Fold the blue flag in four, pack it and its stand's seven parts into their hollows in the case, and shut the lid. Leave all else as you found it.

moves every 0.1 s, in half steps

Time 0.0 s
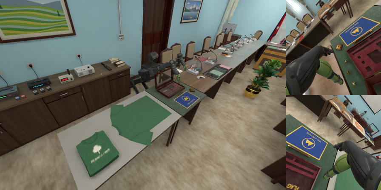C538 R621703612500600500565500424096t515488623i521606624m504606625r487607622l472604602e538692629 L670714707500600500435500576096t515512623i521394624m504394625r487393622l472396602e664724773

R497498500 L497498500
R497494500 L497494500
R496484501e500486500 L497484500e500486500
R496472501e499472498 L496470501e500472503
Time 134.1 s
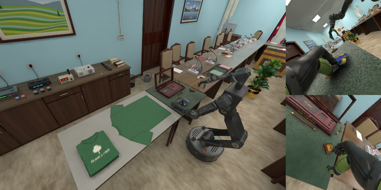C538 R734751631500600500434500575055t515512624i521582625m504582625r487582622l473585610e826698627 L649776566550575544444566450000t517466623i521452625m506456624r488453622l472451610e651739477

L480514480502500499500
L486510485
L491506489
hold
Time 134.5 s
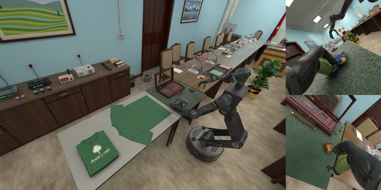C538 R734751631500600500434500575055t515512624i521582625m504582625r487582622l473585610e826698627 L646779562550574544444567451000t517466623i521452625m506456624r488453622l472451610e651740478

hold
hold
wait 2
L501498502
hold
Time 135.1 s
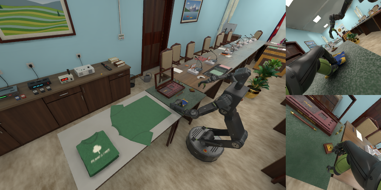C538 R734751631500600500434500575055t515512624i521582625m504582625r487582622l473585610e826698627 L646779563550575544444567451000t517466623i521452625m506456624r488453622l472451610e651740478

hold
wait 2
R498498504t500505500i500495500m500495500r500495500l500497500 L504494499
R495498509500502500500 L506490501
R486498518500506500500i500496500m500495500r500496500l500497500 L507482502
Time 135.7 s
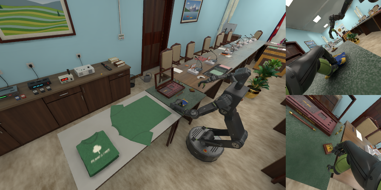C538 R733751632500600500435500576046t515516624i521577625m504578625r487578622l473582610e826698627 L646778563550575544444567451000t517466623i521452625m506456624r488453622l472451610e651740478

R480498526500508500500t500507500i500497500m500499500l500496500 L509476505498500501500
R476502534500510500500t499500500i500499500l500498500 L512468509497500502500
R472504539501512502500t500507500i500495500m500498500l500498500 L514462512498500504500
R470506540501512502500t500498500i500501500m500499500 L517456512498500504500
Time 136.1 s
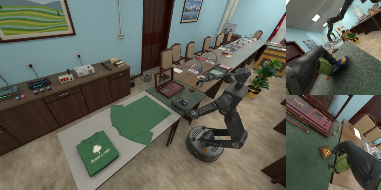C538 R727752641500600500441500581039t515521624i521574625m504576625r487577622l473579610e820698629 L649771565548576543442564450000t517466623i521452625m506456624r488453622l472451610e650738475

R472508539500512500500i500501500 L518454514497500502500e487480490
R475510537500512500500 L518450514495500504500e487478493
R477512533501512502500 L518450514496500505500e489482496
R480514530501512502500 L518450514496500505500
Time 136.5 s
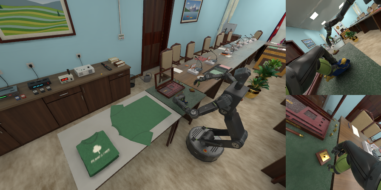C538 R721755649500600499449501586043t515518624i521576625m504576625r487577622l473578610e812700630 L652761568546580540440561447000t517466623i521452625m506456624r488453622l472451610e648734473

R482516526500512500500 L518452514496500505500
R485514519502510499500 L517450515496500505500
R488512514503510500500 L518450517495500506500
R490514510501508502500 L518448517495500506500
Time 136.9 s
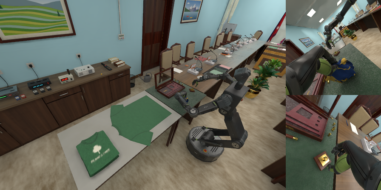C538 R718759653500600500456500590043t515518624i521576625m504576625r487577622l473578610e807702631 L656750572542583537438556445000t517466623i521452625m506456624r488453622l472451610e645730474

R492516509500508500500 L518446514495500506500
R495520506500508500500 L518446514495500506500
R496522505500508500500 L517450515495500506500
R498522504501506502500 L517454515495500506500e488474517
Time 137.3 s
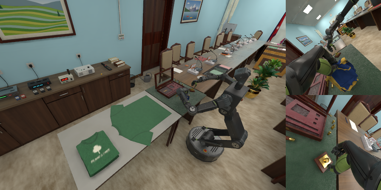C538 R716764655500600499461501592043t515518624i521576625m504576625r487577622l473578610e803704631 L659739575538586533435550443000t517466623i521452625m506456624r488453622l472451610e643725477

R500518503501504502500 L515462513495500504500
R502512499 L509472508497498502500
R502504499500502500500 L508482504
R502500499
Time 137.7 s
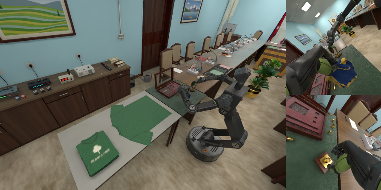C538 R716766655500600500463500593043t515518624i521576625m504576625r487577622l473578610e803706631 L661734577536588531435548441000t517466623i521452625m506456624r488453622l472451610e641722480

hold
hold
hold
hold
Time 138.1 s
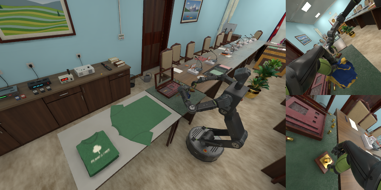C538 R716767655500600500463500593043t515518624i521576625m504576625r487577622l473578610e802706631 L661734577536588532435548442000t517466623i521452625m506456624r488453622l472451610e641722480

hold
L502498499498500501500
hold
R503498500
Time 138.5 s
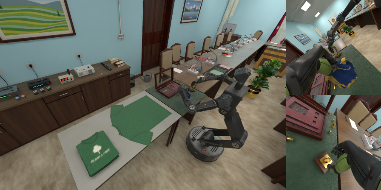C538 R716766655500600500463500593043t515518624i521576625m504576625r487577622l473578610e802706631 L661734577536588531434547441000t517466623i521452625m506456624r488453622l472451610e641721480

hold
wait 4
R502500499
R500504500
R500512500
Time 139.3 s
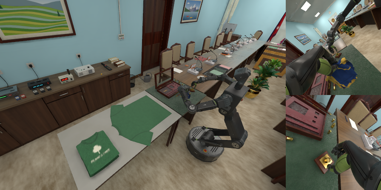C538 R717767656500600500463500593043t515518624i521576625m504576625r487577622l473578610e803706631 L661734577536588531434547441000t517466623i521452625m506456624r488453622l472451610e641721480

R500520500
R499526498
R499526498
R499524498
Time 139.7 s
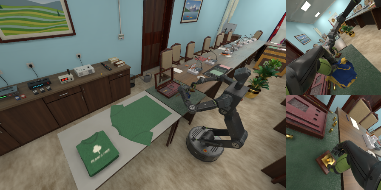C538 R716773656500600499463500593043t515518624i521576625m504576625r487577622l473578610e801708630 L661734577536588531434547441000t517466623i521452625m506456624r488453622l472451610e641721480

R500522500502500499500
R502516499
R502508499
hold
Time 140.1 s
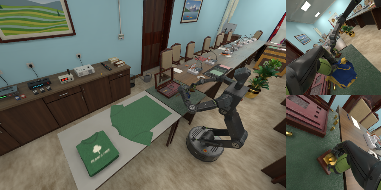C538 R716777656501600500463500593043t515518624i521576625m504576625r487577622l473578610e801710630 L661734577536588531434547441000t517466623i521452625m506456624r488453622l472451610e641721480

hold
Rt500504500i500495500m500496500r500494500l500497500
hold
Rt500504500i500495500m500496500r500494500
Rt500503500i500495500m500496500r500494500l500497500
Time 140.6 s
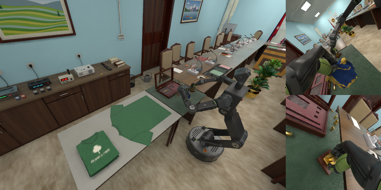C538 R716777656500600500463500593035t515521624i521571625m504572625r487571622l473576610e801710630 L661734577536588531434547441000t517466623i521452625m506456624r488453622l472451610e641721480

Rt500503500i500495500m500496500r500494500
Rt500503500i500495500m500496500r500494500l500497500
R502500499t500503500i500495500m500496500r500494500l500497500
Rt500503500i500494500m500496500r500494500l500496500
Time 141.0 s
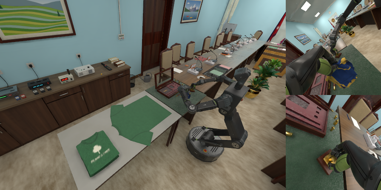C538 R716777656500600500463500593027t515525624i521566626m504567625r487563622l473572610e801710630 L661734577536588531434547441000t517466623i521452625m506456624r488453622l472451610e641721480

Rt500503500i500494499m500496500r500494500l500495500
Rt500498500i500494499m500496500r500494500l500495500
Ri500495500m500496500r500494500l500494500
Rm500496500r500494499l500494500
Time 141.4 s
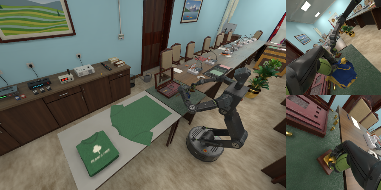C538 R716777656500600500463500593020t515525624i521560625m504562625r487556622l472565610e801710630 L661734577536588531434547441000t517466623i521452625m506456624r488453622l472451610e641721480

Ri500501500m500495500r500495499l500494500
Rm500495500l500494499
Rt500506499i500496499m500499499r500502500l500494499
Rt501517496i499490497m500497498l500496500
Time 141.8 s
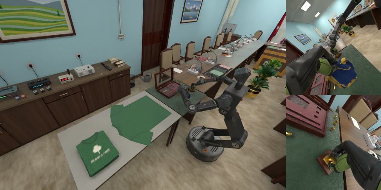C538 R716777656500600500463500593019t515525624i521559625m504559626r487552621l472557609e801710630 L661734577536588531434547441000t517466623i521452625m506456624r488453622l472451610e641721480

Rt502526492i499485495m500495497
Rt502525492i499485495m500493497
Rt503525492i499483494m500491497r500498500l500498500
R502498499t503525491r500497500
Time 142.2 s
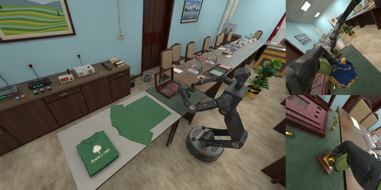C538 R716777656500600500463500593012t515531624i521557626m504558625r487553621l472555609e801710630 L661734577536588531434547441000t517466623i521452625m506456624r488453622l472451610e641721480

R502494499i499482493m501490496l500498500
R502488499
R502474499
R499460498
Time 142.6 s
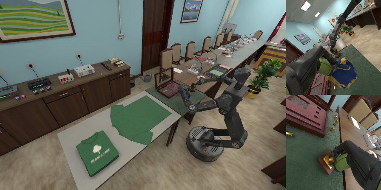C538 R716775656501600500463500593011t515531624i523556626m504558626r487551621l472553609e801709630 L661735577536588531434547441000t517466623i521452625m506456624r488453622l472451610e641721480

R498452494500496500500
R497452490500492500500
R495454484500486500500
R492460476500478500500
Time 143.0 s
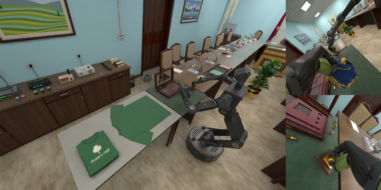C538 R715765654501600500458500591011t515531624i523556626m504558626r487551621l472553609e802705631 L661734577536588531434547441000t517466623i521452625m506456624r488453622l472451610e641721480

R489466473500474500500
R489472473500474500500
R489476473498474501500
R488478474498474501500
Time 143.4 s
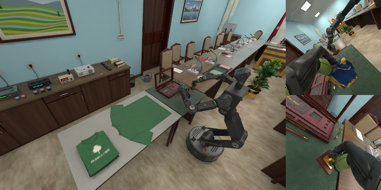C538 R713760648500600500441500580011t515531624i523556626m504558626r487551621l472553609e804703631 L661734577536588531434547441000t517466623i521452625m506456624r488453622l472451610e641721480

R488482474500474500500
R488484474500474500500
R492488476500478500500
R494488479500482500500
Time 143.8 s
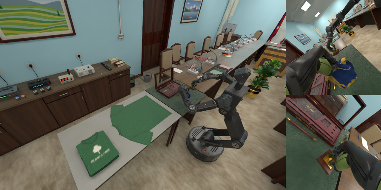C538 R710757643501600500427501568011t515531624i523556626m504558626r487551621l472553609e805701631 L661734577536588531434547441000t517466623i521452625m506456624r488453622l472451610e641721480

R496490485500486500500
R498492491498492501500t504524491
R499496496498496501500
hold
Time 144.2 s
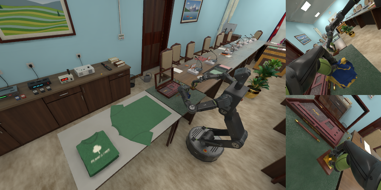C538 R709756641500600499422501562011t515531624i523556626m504558626r487551621l472553609e805701631 L661734577536588531434547441000t517466623i521452625m506456624r488453622l472451610e641721480

hold
hold
B502500500
B508501500
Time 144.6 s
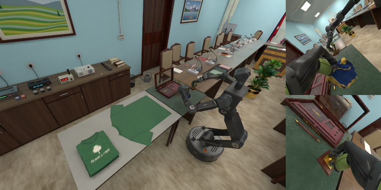C538 R709756641500600499422501562011t515531624i523556626m504558626r487551621l472553609e805701632 L661734577536588531434547441000t517466623i521452625m506456624r488453622l472451610e641721480

Rt505524491i496483492 B517501500
R497498502502500499500 L497500502 B526501500
L497500502500502500500 B534502501
R498498501500500500500t502525491i502484494 B541503501
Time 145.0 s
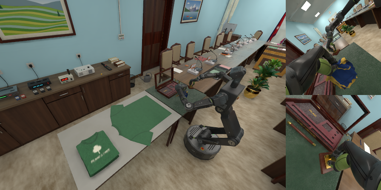C538 R700756650501600500422500562011t520530624i517556625m504556625r487551621l472553609e797701639 L652734586536588531434547442000t517466623i521452625m506456624r488453622l472451610e634721488

Rt499525490m501493497 B547503500
B551503500
Rt497524490i498483492 B554504501
Rt497522491i498486493m500489494 B556504501
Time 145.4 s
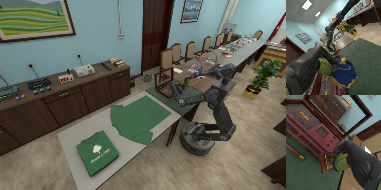C538 R683756666500600500422500562001t518537622i520549623m504558626r487551621l472553609e781701655 L636734602536588531434547442000t517466623i521452625m506456624r488453622l472451610e618721503

R502496499 B557503500
R502500499t501518493i500489496m500495498 B555503500
Rm500499501 B553504500
Rt498497504i500500502m500502504 B547503500
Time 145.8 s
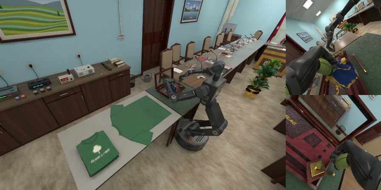C538 R666756683501600500422501562000t517542621i521551625m504548622r487551621l472553609e764701672 L619734620536588531434547442000t517466623i521452625m506456624r488453622l472451610e601721520

Rt498497504 B543503501
Rt499500502i500499500 B536502501
Rt500504501 B529502500
Rt501511496i499494497m500498499 B521501500
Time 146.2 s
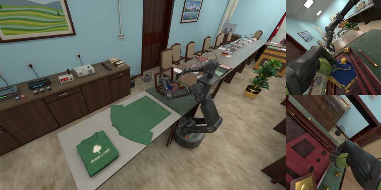C538 R656756694501600500422501562000t515541625i521552626m504550625r487551621l472553609e753701684 L608734630536588531434547441000t517466623i521452625m506456624r488453622l472451610e590721531

Rt502521491i499488495m500495498 B512501500
Rt503527486i498484493m500493496
Rt504525488
Rt504522489m501494497
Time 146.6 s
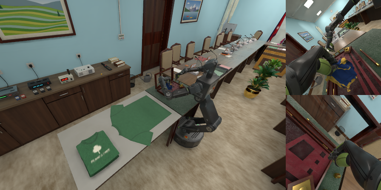C538 R655756694500600500422500562000t515554619i525545623m503548624r487551621l472553609e751701686 L607734630536588531434547442000t517466623i521452625m506456624r488453622l472451610e587721533

Rt503514492i495492496
Rt503512493
Ri495492496
hold
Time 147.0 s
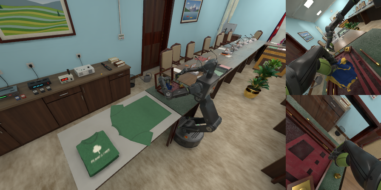C538 R654756695501600500422501562000t515555619i524546624m504548624r487551621l472553609e750701686 L607734631536588531434547441000t517466623i521452625m506456624r488453622l472451610e588721534

hold
Ri496490495
hold
hold
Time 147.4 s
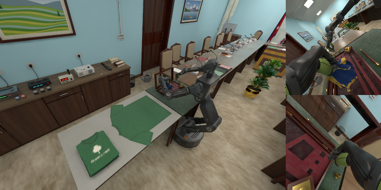C538 R655756695501600500422500562000t516555619i525545623m504548624r487551621l472553609e750701686 L607734631536588531434547441000t517466623i521452625m506456624r488453622l472451610e588721534

Ri495492496
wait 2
R506496495500498500500 L506498505
R515496491499496498500 L511500511
R527494486499492498500 L520502525
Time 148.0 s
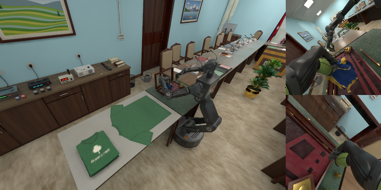C538 R656756694501600500421501561000t515555619i524546624m504548624r487551621l472553609e752701686 L608735632536588531434547441000t517466623i521452625m506456624r488453622l472451610e588722535

R537492479498486497500 L529502538
R547492476498484494500 L535502546502500499500
R552492475498482494500 L539504551
R552490473496482495500 L542506551502500499500
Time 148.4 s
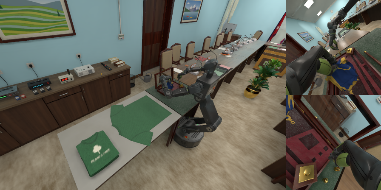C538 R665755689504600499414504551000t515555619i524546624m504548624r487551621l472553609e761699684 L615736642536588531434548442000t517466623i521452625m506456624r488453622l472451610e589724544

R552490473496482495500 L542506551
R552490473498480494500 L540506552e511502550
R549490472498480494500 L540504552502500499500e512500549
R551490471496482495500 L540504552
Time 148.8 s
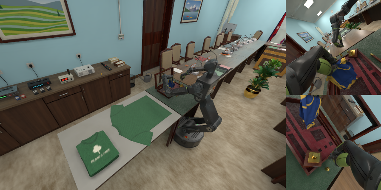C538 R677753683509600498408509538000t515555619i524546624m504548624r487551621l472553609e771697681 L624737654537587532435549442000t517466623i521452625m506456624r488453622l472451610e592725555

R551490471496482495500 L539504551502498499500
R548490473498482494500 L537502545
R540492477498486494500 L531500537503500500500
R528494481498490497500 L520500525503500500500
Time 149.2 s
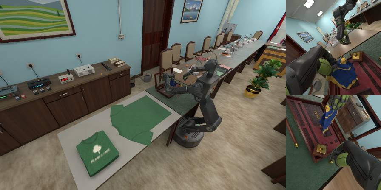C538 R687751678512599497404513526000t515555619i524546624m504548624r487551621l472553609e780696677 L632738665537587532435549442000t517466623i521452625m506456624r488453622l472451610e596726565

R517496487498494497500 L511498514
L504498505
hold
hold
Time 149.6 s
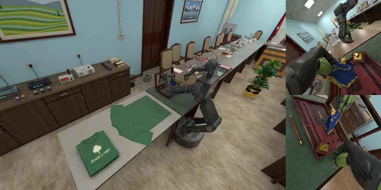C538 R690751676514599497404514523000t515555619i524546624m504548624r487551621l472553609e782695676 L633739667538587533435550442000t517466623i521452625m506456624r488453622l472451610e597726567

hold
hold
hold
L499498496
